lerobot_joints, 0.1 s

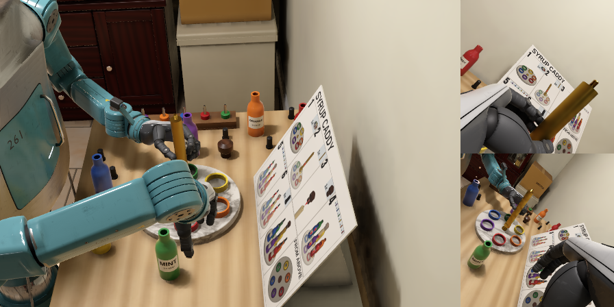R joints 95 41 -77 72 116 -80 -56, 547 -199 262, 0 0 -100, 6 100 0, 60, tips 15 9 124, 21 84 125, 4 84 125. L joints -13 34 -25 127 -62 -16 170, 413 119 152, 51 -86 -1, -86 -51 -2, 19, tips 16 -32 124, 22 -65 125, 4 -66 125. Torso joints 325. Base. Camera 789 -874 1026, -20 74 -64, 97 23 -4
{"right_j1.pos": 95.4, "right_j2.pos": 41.2, "right_j3.pos": -77.3, "right_j4.pos": 72.0, "right_j5.pos": 116.2, "right_j6.pos": -80.0, "right_j7.pos": -56.0, "right_grip.pos": 62, "right_thumb_x.pos": 15.3, "right_thumb_y.pos": 9.5, "right_thumb_z.pos": 124.3, "right_index_x.pos": 21.3, "right_index_y.pos": 84.1, "right_index_z.pos": 125.3, "right_middle_x.pos": 3.7, "right_middle_y.pos": 84.1, "right_middle_z.pos": 125.3, "left_j1.pos": -13.2, "left_j2.pos": 33.8, "left_j3.pos": -25.0, "left_j4.pos": 126.5, "left_j5.pos": -62.1, "left_j6.pos": -15.6, "left_j7.pos": 170.2, "left_grip.pos": 20, "left_thumb_x.pos": 15.5, "left_thumb_y.pos": -31.5, "left_thumb_z.pos": 123.6, "left_index_x.pos": 21.5, "left_index_y.pos": -65.2, "left_index_z.pos": 124.9, "left_middle_x.pos": 3.9, "left_middle_y.pos": -66.2, "left_middle_z.pos": 125.1, "t1.pos": 324.7, "forward.pos": 0.0, "left.pos": 0.0, "turn_left.pos": 0.0}

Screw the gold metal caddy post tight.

{"right_j1.pos": 95.3, "right_j2.pos": 41.1, "right_j3.pos": -77.3, "right_j4.pos": 72.0, "right_j5.pos": 116.2, "right_j6.pos": -80.0, "right_j7.pos": -56.0, "right_grip.pos": 62, "right_thumb_x.pos": 15.1, "right_thumb_y.pos": 9.9, "right_thumb_z.pos": 124.3, "right_index_x.pos": 21.2, "right_index_y.pos": 83.5, "right_index_z.pos": 125.3, "right_middle_x.pos": 3.8, "right_middle_y.pos": 83.5, "right_middle_z.pos": 125.3, "left_j1.pos": -13.1, "left_j2.pos": 34.2, "left_j3.pos": -25.0, "left_j4.pos": 126.7, "left_j5.pos": -58.9, "left_j6.pos": -15.4, "left_j7.pos": 167.7, "left_grip.pos": 5, "left_thumb_x.pos": 18.2, "left_thumb_y.pos": -48.3, "left_thumb_z.pos": 117.8, "left_index_x.pos": 20.8, "left_index_y.pos": -53.1, "left_index_z.pos": 121.1, "left_middle_x.pos": 4.2, "left_middle_y.pos": -61.0, "left_middle_z.pos": 122.8, "t1.pos": 325.2, "forward.pos": -0.2, "left.pos": -0.1, "turn_left.pos": 0.0}
